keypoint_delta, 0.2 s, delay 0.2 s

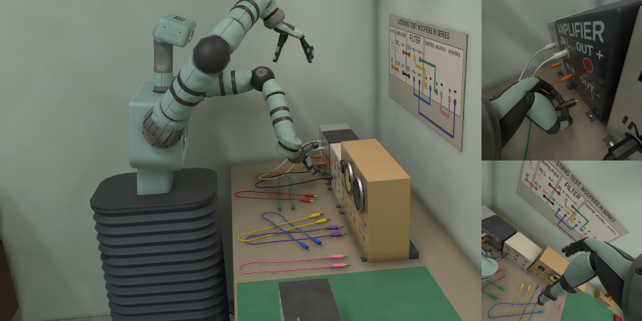R 130 257 1600, -6 99 10, 100 6 -4, 81, tips 13 -10 103, 18 89 104, 3 90 105. L 209 720 1857, 50 87 1, 3 0 -100, 2, tips 15 -28 90, 16 -48 92, 5 -38 53. Base. Camera 1562, -3 33 94, 100 9 0

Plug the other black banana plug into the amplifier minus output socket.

R500500500500500500500500500 L506500502501501505501501496t501495498i501505498m500500500 B500500500
